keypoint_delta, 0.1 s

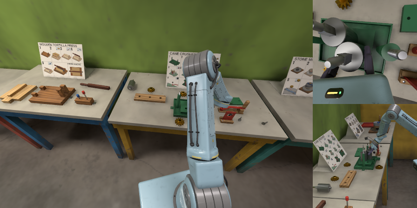R 322 602 615, -14 75 65, 98 1 20, 55. Base. Camera 695, 0 71 70, 100 0 0

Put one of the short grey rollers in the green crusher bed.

R501505499508500502489500498
